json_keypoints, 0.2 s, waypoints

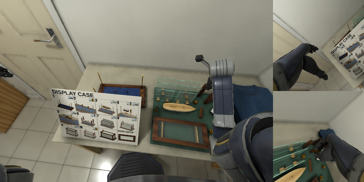R 412 -448 989, -2 0 -100, 41 -91 -1, 4, tips 15 36 124, 23 55 125, 6 55 125, -10 41 59, -21 40 53. L 382 406 1192, 18 -11 -98, -85 49 -21, 96, tips 15 12 123, 21 -106 124, 4 -106 125, -13 -107 122, -28 -104 102. Base. Head -9 56. Camera 102 -10 1509, 54 -8 -83, -15 -99 0
{"right": {"points": [414.3, -448.3, 1108.9, 407.4, -437.0, 989.0, 417.3, -459.0, 988.8], "thumb": [14.7, 35.6, 124.2], "index": [23.2, 54.5, 125.2], "middle": [6.1, 54.8, 125.0], "ring": [-9.7, 41.3, 59.0], "little": [-21.4, 40.3, 53.3]}, "left": {"points": [360.3, 419.3, 1309.8, 332.9, 435.0, 1180.3, 431.0, 378.0, 1204.7], "thumb": [15.0, 12.0, 123.1], "index": [21.1, -105.7, 124.2], "middle": [4.0, -106.2, 125.3], "ring": [-12.5, -106.9, 121.5], "little": [-28.1, -104.4, 102.2]}, "base": [0.0, 0.0, 0.000], "head": [-0.149, 0.986]}

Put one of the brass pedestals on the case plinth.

{"right": {"points": [426.3, -407.8, 1112.4, 415.9, -400.2, 992.7, 428.3, -415.9, 992.3], "thumb": [14.5, 40.5, 123.3], "index": [22.6, 51.9, 124.3], "middle": [5.7, 52.5, 124.2], "ring": [-9.8, 41.4, 58.9], "little": [-21.1, 40.3, 53.3]}, "left": {"points": [360.6, 419.2, 1309.7, 333.1, 434.9, 1180.2, 431.2, 377.9, 1204.5]}, "base": [0.1, -0.1, 0.000]}
